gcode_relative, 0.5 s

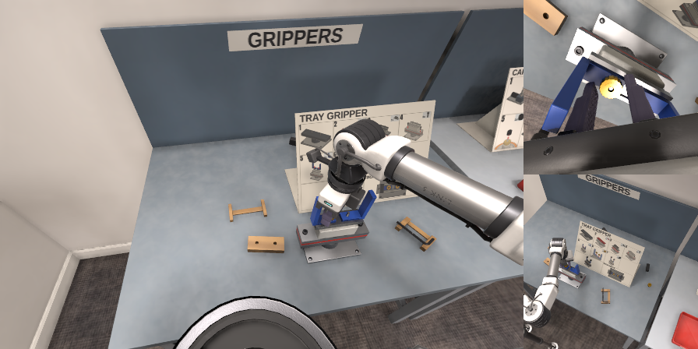R 549 -191 142, 0 0 -100, 73 -68 0, 33. Base. Camera 249 -6 625, 67 -5 -74, -7 -100 0

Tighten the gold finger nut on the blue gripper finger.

G91 G1 X0.5 Y0.0 Z-0.1 A0.0 B-0.1 C5.5 S30.1
